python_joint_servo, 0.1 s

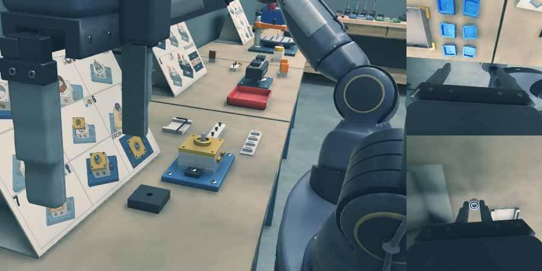R joints 13 45 13 69 -32 68 8, 582 -294 62, 0 0 -100, 1 -100 0, 25. L joints -9 -11 -19 97 -23 90 -11, 303 385 284, 0 0 -100, 0 -100 0, 110. Torso joints 530. Base. Camera 167 625 402, 23 -90 -36, -96 -27 7
right.servo_j([0.234, 0.791, 0.222, 1.211, -0.552, 1.179, 0.133])
right.gripper.move(0.025)
left.servo_j([-0.152, -0.196, -0.339, 1.695, -0.409, 1.566, -0.194])
left.gripper.move(0.110)
torso.move(0.530)
base.move(0.000, 0.000, 0.000)

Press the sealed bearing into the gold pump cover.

right.servo_j([0.222, 0.685, 0.230, 1.310, -0.533, 1.199, 0.154])
right.gripper.move(0.000)
